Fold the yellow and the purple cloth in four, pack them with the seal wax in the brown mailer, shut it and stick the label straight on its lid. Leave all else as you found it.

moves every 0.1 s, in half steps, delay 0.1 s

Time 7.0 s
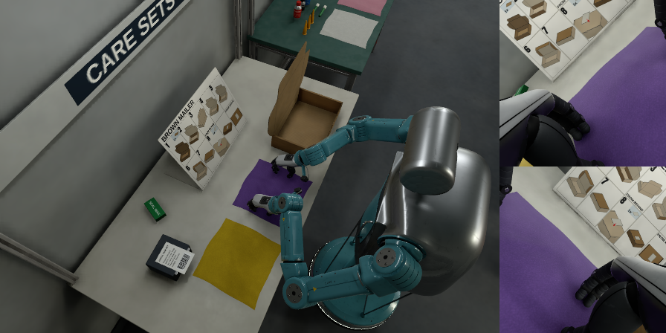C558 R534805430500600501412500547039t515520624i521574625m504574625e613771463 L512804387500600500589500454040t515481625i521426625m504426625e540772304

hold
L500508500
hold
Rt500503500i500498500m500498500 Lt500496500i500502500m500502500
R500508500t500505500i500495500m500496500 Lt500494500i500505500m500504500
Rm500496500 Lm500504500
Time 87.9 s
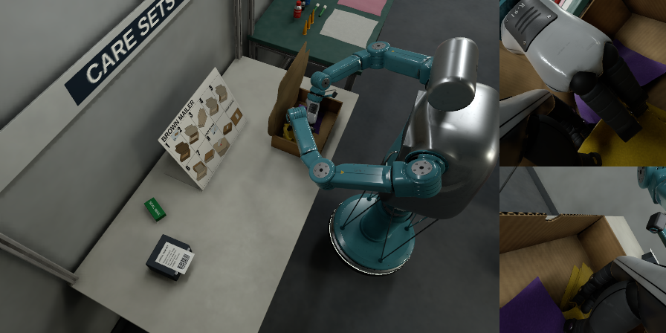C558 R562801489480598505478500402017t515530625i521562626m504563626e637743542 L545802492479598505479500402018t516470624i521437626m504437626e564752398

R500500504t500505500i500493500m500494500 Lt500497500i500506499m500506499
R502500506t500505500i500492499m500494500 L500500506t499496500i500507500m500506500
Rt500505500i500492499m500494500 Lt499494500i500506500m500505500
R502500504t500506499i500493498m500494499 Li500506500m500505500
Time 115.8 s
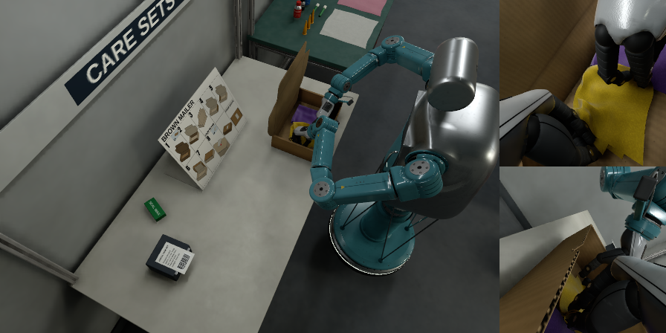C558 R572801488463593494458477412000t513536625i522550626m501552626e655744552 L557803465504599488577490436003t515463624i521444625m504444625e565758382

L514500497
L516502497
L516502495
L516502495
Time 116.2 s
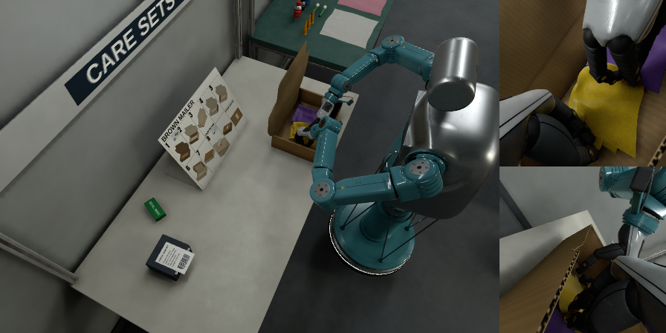C558 R572801488463593494458477412000t513536625i522550626m501552626e655744552 L560803464504599488577490436004t515463624i521444625m504444625e565759382

L512502497
L510502497
L508502498
hold
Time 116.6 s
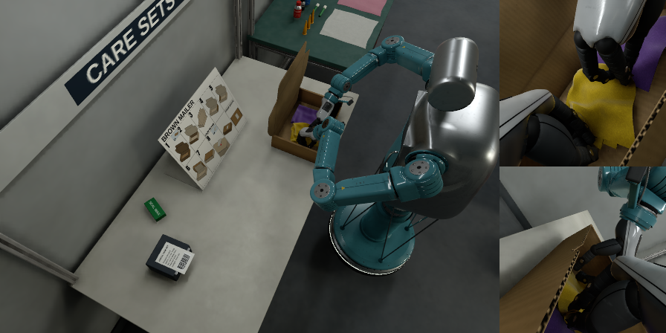C558 R572801488463593494458477412000t513536625i522550626m501552626e655744552 L562803464504599488577490436003t515463624i521444625m504444625e566760381

hold
L498478500t500501501i501498501m500498500
R500498500t505530487i497483491m503492495 L494454502t500504501i501495501m500496500
R500494500t503510495i499500498m503503498 L492438500t500504500i500496500
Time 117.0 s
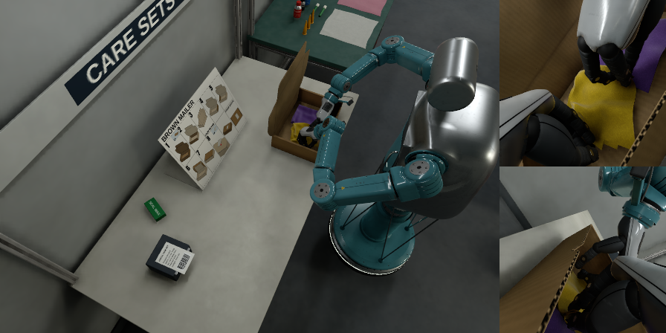C558 R572801488463593494458477412000t513536625i522550626m501552626e655744552 L562800464504599488577490437005t515464625i521443626m504443625e565759381

R500492502t502490500i500517500m502514500 L492436496
R502482504t502485500i499515499m501513499 L489432485
R502472506t501482500i499520499m501516500 L486426471500498500500
R505458510502500498500t500491500i499510500m501509500 L485424455502490502500e480464469
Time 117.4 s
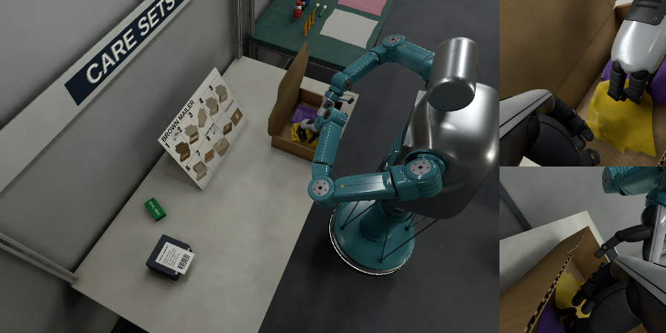C558 R572798489463593494458477412022t515527624i522564625m503565625e656743552 L560786462504599488577490437012t515467624i521440625m504440625e562754382

R507448512506500496500 L487426443506480504500e484466459
R507438518512500491500i500500501 L486430431512468505500e489472449
R509432522513502487500t500501500 L488438429516460507500e489464445
R511438521511512485500 L491462454510472505500e492470464
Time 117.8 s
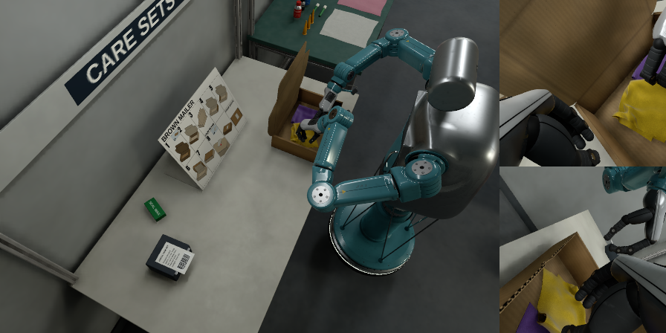C558 R574786492467594499457484411035t515522624i521572625m504572625e656737554 L557771449502600496587497450012t515467624i521440625m504440625e559747373

R511450517507526486500 L497486484504488502500e495486488
R509466512499544488500
R506478506493556490500
R504482502492562492500
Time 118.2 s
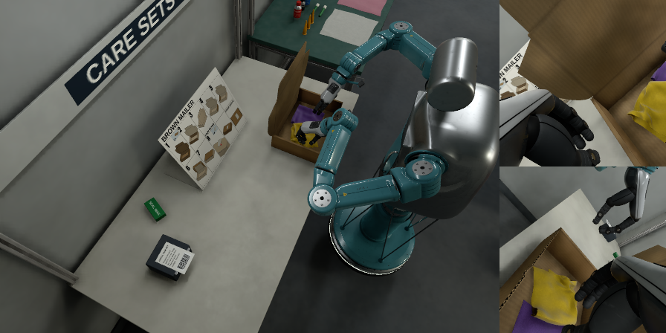C558 R577777495478597508436491424034t515522624i521572626m504572625e656729556 L556767445500600500591500459012t515467624i521440625m504440625e558743368

R504486504490564493500 L500500500
R504486504490566493500
R504486502490566493500e482498495
R506484502490566493500
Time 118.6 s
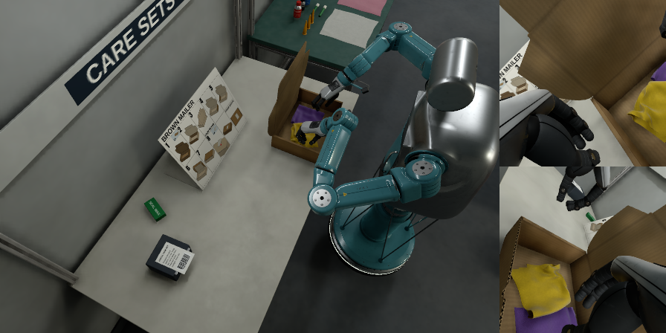C558 R578773496487599509408492462034t515522624i521572626m504572625e656730556 L556767445500600500591500458012t515467624i521440625m504440625e558743368

R506484504490564493500
R506486504490564493500
R506486504490564495500
R508486504490566493500
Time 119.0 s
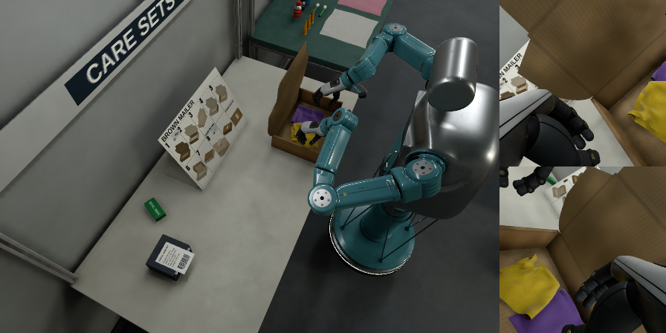C558 R579770497496600505400496509034t515522624i521572626m504572625e649730553 L556767445500600499591500458012t515467624i521440625m504440625e558743368

R506488504492560492500
R504494502496538496500
R502498500498514498500
hold
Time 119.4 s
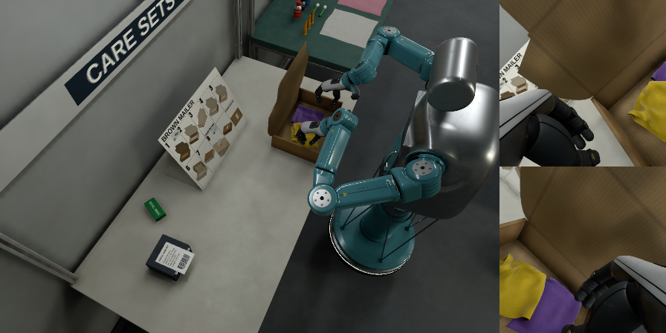C558 R581768497500600501410500543034t515522624i521572626m504572625e642730549 L556767445500600499591500458012t515467624i521440625m504440625e558743368

hold
hold
B499505495
B498513487
B497523478
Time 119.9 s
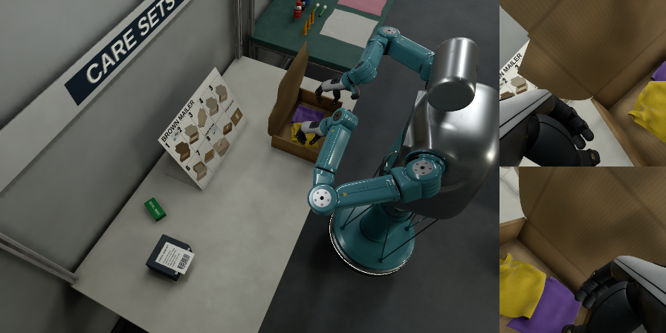C558 R581768497501600500410501543034t515522624i521572626m504572625e642730548 L556767445500600499591500458012t515467624i521440625m504440625e558743368

B496533469
B494541460
B494548453
B493555447
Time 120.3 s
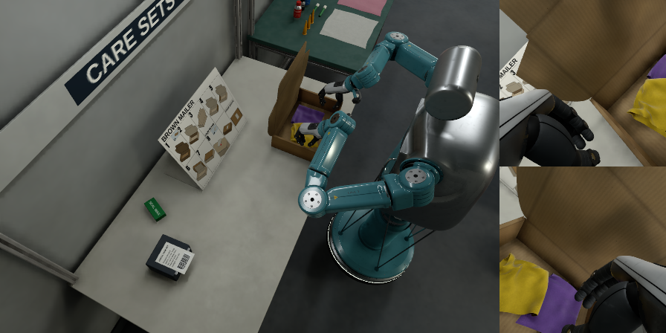C558 R584768492501600500414501551034t515522624i521572626m504572625e649730538 L555767443500600499587500450012t515467624i521440625m504440625e549743366

B493560442
B493564438
B493566436
B493567434
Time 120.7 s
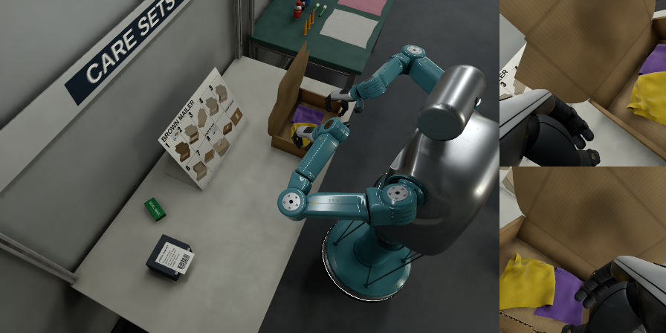C558 R588768482501600500424500565034t515522624i521572626m504572625e661730516 L551767439500600499577500436012t515467624i521440625m504440625e532743364

B493567434
B493566436
B493563439
B494559443
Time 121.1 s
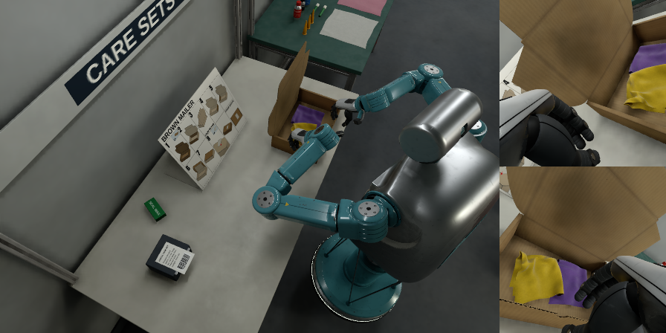C558 R591768470501600500439500579034t515522624i521572626m504572625e669730489 L546767435500600499562500422012t515467624i521440625m504440625e513743366

B494553448
B494547454
B495539461
B496531470
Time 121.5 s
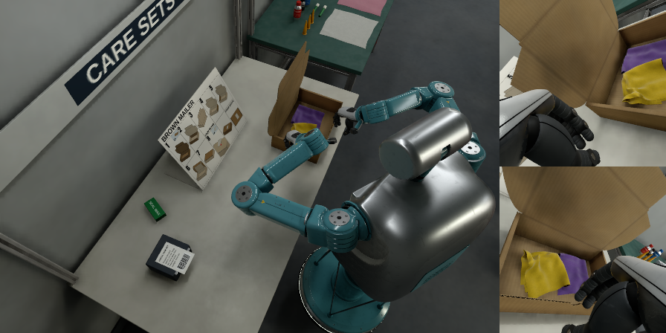C558 R591768460501600500452500588034t515522624i521572626m504572625e671730466 L541767433500600499549500413012t515467624i521440625m504440625e497743370

B497522479
B498512488
hold
R502500502
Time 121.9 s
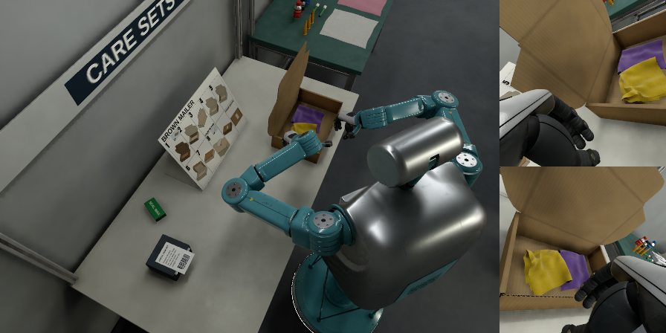C558 R591768456501600500459501591034t515522624i521572626m504572625e671730456 L539767432500600500542500409012t515467624i521440625m504440625e491743373

hold
hold
hold
hold
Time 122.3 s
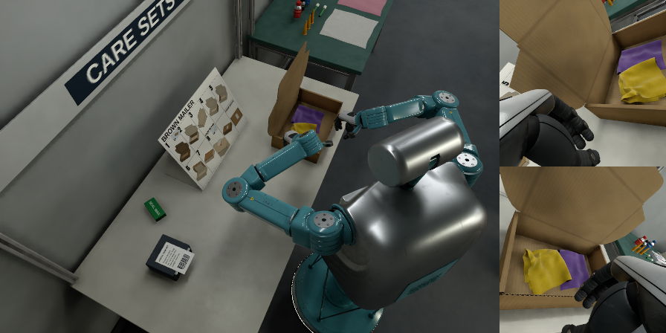C558 R591768456501600500459501591034t515522624i521572626m504572625e671730456 L540767433500600499542500409012t515467624i521440625m504440625e491743373

L469504486506476502500t500501500i500498500m500498500e481482481
L438510471514450501500t500507500i500493500m500492500e466464466
L422512468518440501500t500513500i500488500m500487500e462456458
L420512472516440501500t500517500i500484500m500485500e470460464
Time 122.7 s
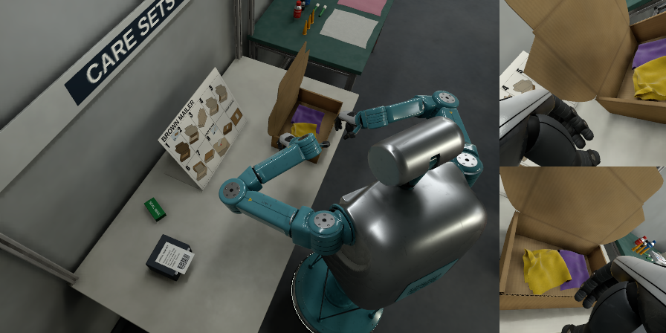C558 R591768456501600500459501591034t515522624i521572626m504572625e671730456 L533768430499600504557504418016t515469624i521437625m504437625e487739369

L416510475514442501500t500518500i500482500m500484500e476478461
L410510471514446501500t500518500i500482500m500482500e479496453
L402510464514448501500t500514500i500486500m500485500e477502439
L397506454514450501500e476498429
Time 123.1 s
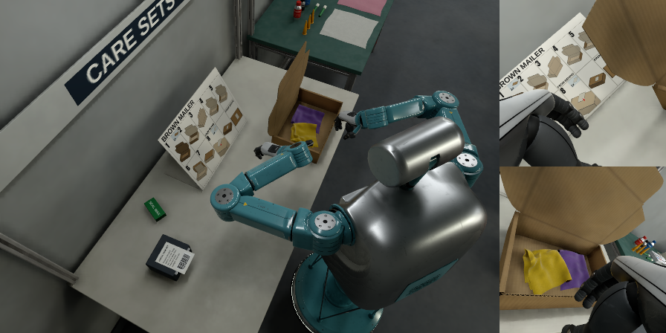C558 R591768456501600500459501591034t515522624i521572626m504572625e671730456 L515771424495599515586512450057t515489625i521416626m504417626e481734360

L391502444512452501500e477492417
L388500438512454503500e479486407
L390504432512456503500e485482405
L396508430512458501500e491480406
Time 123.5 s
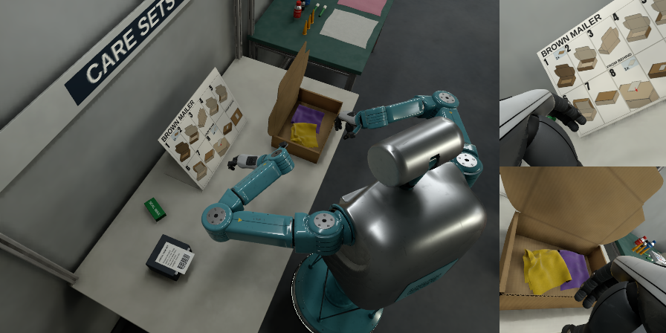C558 R591768456501600500459501591034t515522624i521572626m504572625e671730456 L492771414487597521597516485074t515498624i521408626m504408626e477733342

L394510438510458501500e495478420
L387512450510460501500
L383514459510462501500
L382516461510462501500
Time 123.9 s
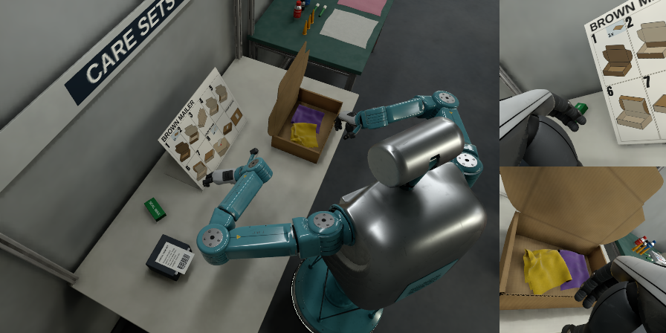C558 R591768456501600500459501591034t515522624i521572626m504572625e671730456 L468773401480595524597517516074t515498624i521408626m504408626e475728325

L382518465510464501500
L382520465510464501500
L384524465510466503500
L386526464510466503500
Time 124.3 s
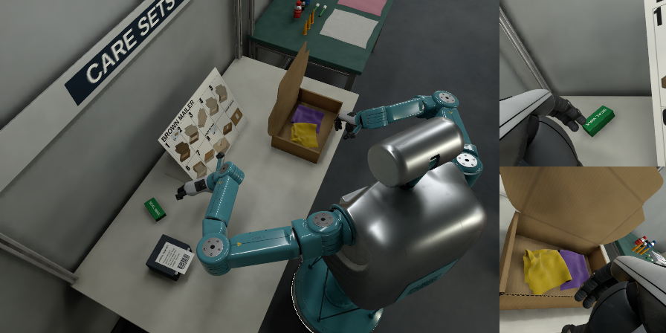C558 R591768456501600500459501591034t515522624i521572626m504572625e671730456 L443777393473593525589515543074t515498624i521408626m504408626e476727319

L386526464508466502500
L394522468508468502500
L433514482506480502500
L478506495
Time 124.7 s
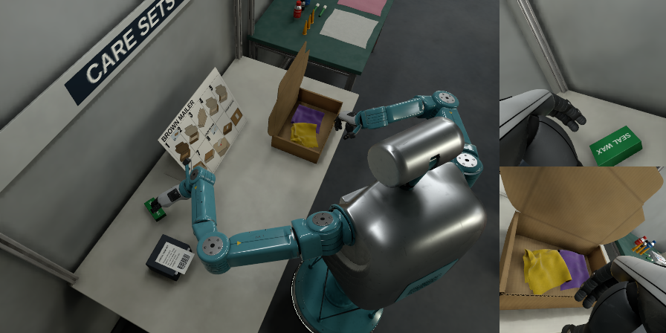C558 R591768456501600500459501591034t515522624i521572626m504572625e671730456 L418782385466591523576512564074t515498624i521408626m504408626e476729321

hold
L502500502
L498506502
L486528503498502500500
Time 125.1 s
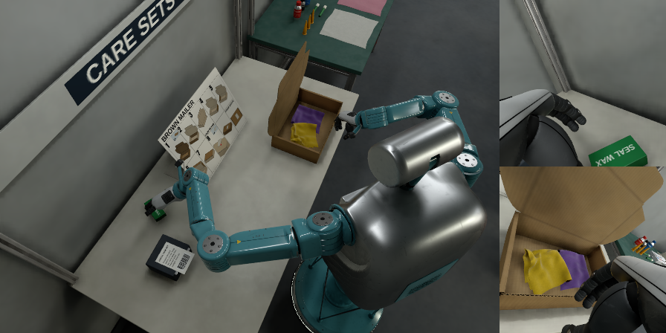C558 R591768456501600500459501591034t515522624i521572626m504572625e671730456 L415783384465591523574512567074t515498624i521408625m504408626e476730322

L472550506498506500500
L468558508498506502500
L472552510498506502500
L481544511
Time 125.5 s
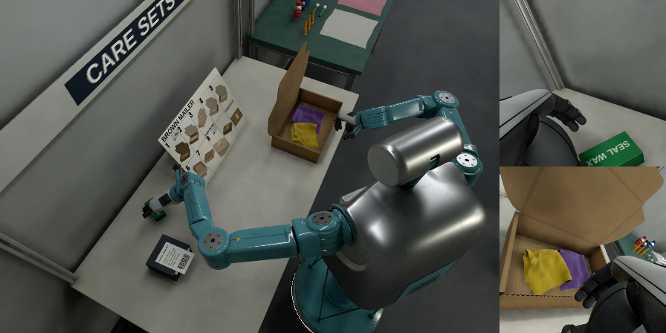C558 R591768456501600500459501591034t515522624i521572626m504572625e671730456 L410791385465591523575513565074t515498624i521408625m504408626e476733326

L484540509
L486538509
L486534509
L492522506
